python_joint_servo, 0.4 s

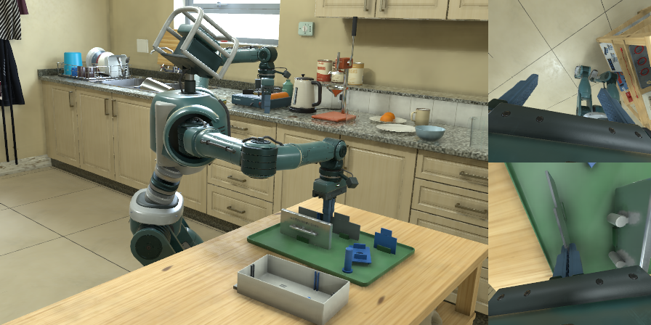R joints 94 62 -97 106 -89 86 -90, 443 -297 48, 0 0 -100, -72 -70 0, 2. L joints 2 121 24 117 129 -95 35, 316 333 270, 0 0 -100, 0 -100 0, 110. Torso joints 355. Base. Camera 90 -1708 599, 7 96 -26, 100 -6 3
right.servo_j([1.632, 1.076, -1.690, 1.851, -1.560, 1.499, -1.567])
right.gripper.move(0.002)
left.servo_j([0.027, 2.111, 0.412, 2.040, 2.250, -1.667, 0.612])
left.gripper.move(0.110)
torso.move(0.355)
base.move(0.000, 0.000, 0.000)

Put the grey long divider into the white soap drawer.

right.servo_j([1.730, 1.070, -1.615, 1.837, -1.471, 1.642, -1.570])
right.gripper.move(0.000)
